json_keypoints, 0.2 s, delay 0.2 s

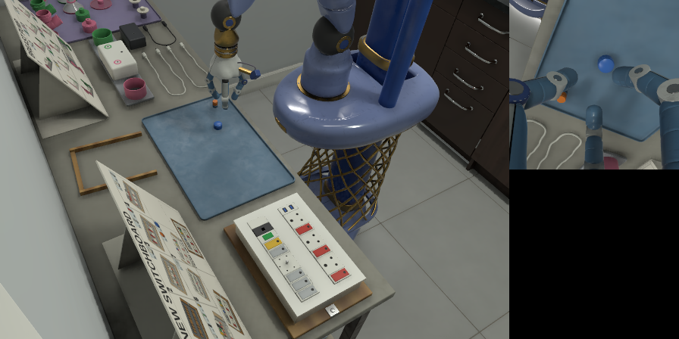R 358 -58 107, 1 1 -100, 100 1 1, 40, tips 0 -26 147, 24 14 147, -26 15 147. Base. Camera 818 842 927, -36 -57 -74, -87 49 5
{"arm": {"points": [356.7, -59.1, 227.1, 327.9, -58.3, 106.8, 387.7, -57.6, 107.4], "thumb": [0.0, -26.1, 146.7], "index": [24.2, 13.8, 146.7], "middle": [-25.6, 14.8, 146.9]}, "base": [0.0, 0.0, 0.000]}

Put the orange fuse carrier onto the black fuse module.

{"arm": {"points": [350.2, -136.0, 198.4, 329.7, -136.3, 78.3, 372.6, -135.8, 78.6], "thumb": [0.0, -18.4, 146.7], "index": [17.2, 9.7, 146.7], "middle": [-17.6, 9.8, 146.9]}, "base": [0.1, -0.2, 0.000]}
